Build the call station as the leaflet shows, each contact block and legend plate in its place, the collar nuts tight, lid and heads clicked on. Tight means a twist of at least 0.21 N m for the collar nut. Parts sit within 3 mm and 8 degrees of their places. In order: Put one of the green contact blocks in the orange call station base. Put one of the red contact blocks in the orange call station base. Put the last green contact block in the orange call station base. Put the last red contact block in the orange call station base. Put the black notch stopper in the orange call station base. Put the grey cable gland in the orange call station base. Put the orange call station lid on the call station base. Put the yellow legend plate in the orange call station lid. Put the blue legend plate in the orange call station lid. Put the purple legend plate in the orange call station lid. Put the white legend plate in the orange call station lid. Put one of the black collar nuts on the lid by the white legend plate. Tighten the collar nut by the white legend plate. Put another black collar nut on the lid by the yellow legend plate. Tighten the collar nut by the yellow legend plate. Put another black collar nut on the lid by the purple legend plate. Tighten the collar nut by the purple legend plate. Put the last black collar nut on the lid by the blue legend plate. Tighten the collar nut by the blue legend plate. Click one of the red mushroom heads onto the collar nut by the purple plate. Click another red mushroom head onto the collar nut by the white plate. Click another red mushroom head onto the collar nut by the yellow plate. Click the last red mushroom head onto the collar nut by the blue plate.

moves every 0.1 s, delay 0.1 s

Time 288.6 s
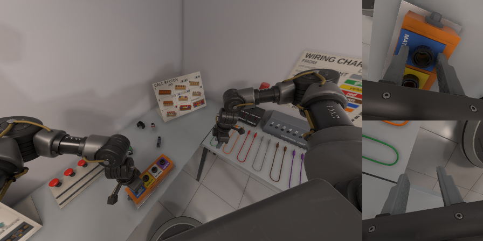C545 R554651354500600500493500400040e606554340 L449662301500600500415500553040e394569304

L500500500500500500460
hold
hold
hold
hold
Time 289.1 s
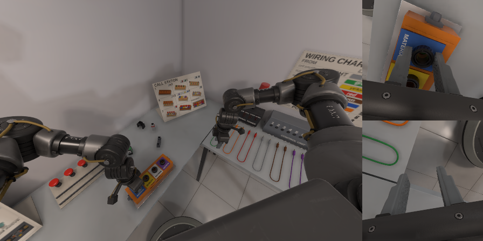C545 R554651354500600500493500400040e606554340 L449662301500600500415500553031e394569304

hold
L500500499500513500500
L500500499500535500500e501494502
L500500499500551500500
L500500499500557500500
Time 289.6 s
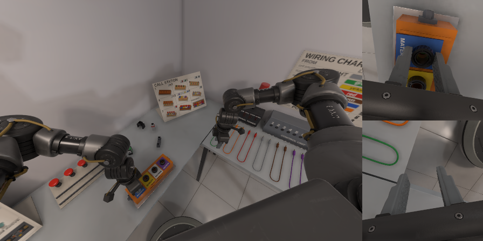C545 R554651354500600500493500400040e606554340 L449662301500600500437500577031e394568304

L500500499500557500500
L500500499500558500500
L500500499500558500500e503494502
L500500499500559500500
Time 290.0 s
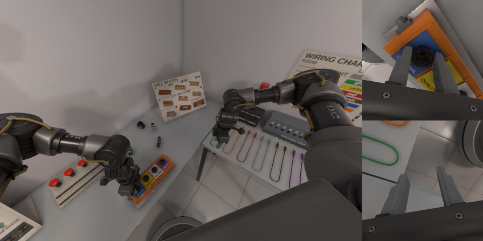C545 R554651354500600500493500400040e606554340 L449662301500600500513500599030e394566305

L500500499500559500500
L500500499500558500500
L500500499500557501500e505492504
L500500499500558501500
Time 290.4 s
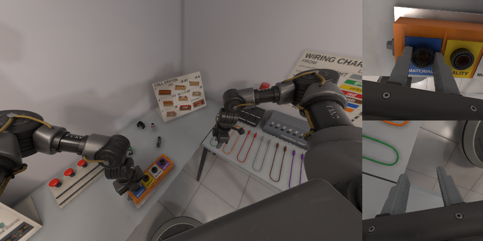C545 R554651354500600500493500400040e606554340 L449662301500600500582500557030e395564305

L500500499500557500500
L500500499499558500500
L500500499499558501500
L500500499500558501500e504494503
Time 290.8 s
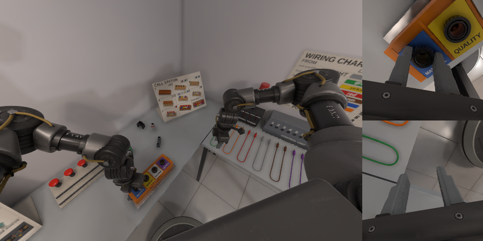C545 R554651354500600500493500400040e606554340 L449662301500600500599500488030e396562306

L499500499500558500500
L499500499500558500500
L499500499500558501500e503493503
L499500499500558501500
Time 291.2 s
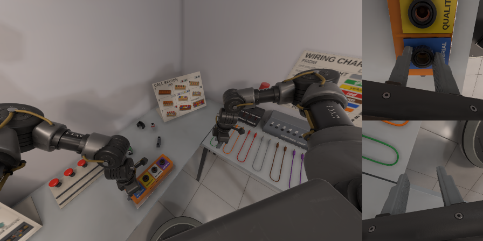C545 R554651354500600500493500400040e606554340 L449662301500600500549500413030e397560307

L499500499500558501500
L499500499500558501500
Re500500501 L499500499500557500500e504493502
L499500499500558500500
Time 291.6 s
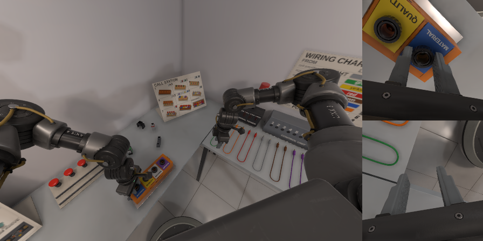C545 R554651354500600500493500400040e606554340 L449662301500600500479500402030e398558307

L499500499500545500500
L499500499500523501500
hold
hold
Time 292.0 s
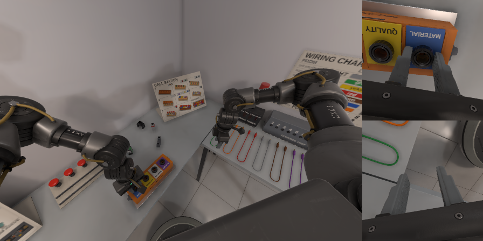C545 R554651354500600500493500400040e606554340 L449662301500600500426500433030e399556308

L499500499500500500510
hold
L500500500
hold
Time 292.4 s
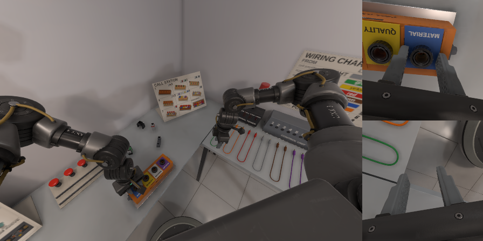C545 R554651354500600500493500400040e606554340 L448662301500600500426500433040e399556308

L501500500500496500500
L500500500500477500500
L500500500500456500500
L499500500500444500500e499503499
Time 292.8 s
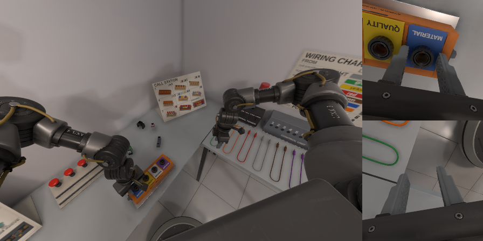C545 R554651354500600500493500400040e606554340 L449662301500600500442500419040e399557308

L499500500500442500500
L500499500500442500500
L501500500500442500500
L500500500500442500500e498504499
